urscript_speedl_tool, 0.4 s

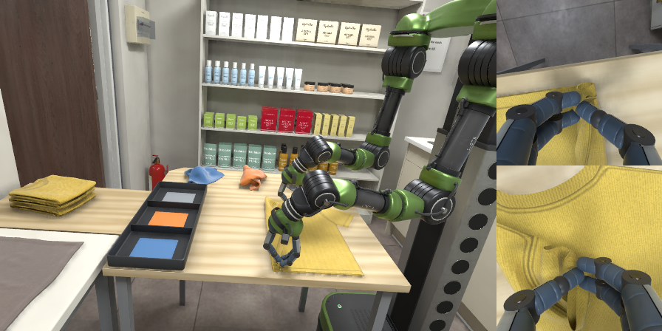R 195 499 987, 0 100 0, 99 0 -16, 0, tips 0 -3 141, 12 6 144, -12 6 144. L 127 507 668, 0 100 1, -97 0 23, 0, tips 0 6 143, 12 -7 144, -12 -6 144. Base. Camera 534, 3 34 94, 100 -8 0

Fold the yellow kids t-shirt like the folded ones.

speedl(in_tool([0.001, 0.015, 0.006, 0.00, 0.00, 0.00]), a=5) # right
rq_move(255) # right
set_thumb([0.000, 0.000, 0.000]) # right
set_index([0.000, 0.000, 0.000]) # right
set_middle([0.000, 0.000, 0.000]) # right
speedl(in_tool([-0.003, -0.003, 0.001, 0.00, 0.00, 0.00]), a=5) # left
rq_move(255) # left
set_thumb([0.000, 0.000, 0.000]) # left
set_index([0.000, 0.000, 0.000]) # left
set_middle([0.000, 0.000, 0.000]) # left
set_base([0.000, 0.000, 0.000])
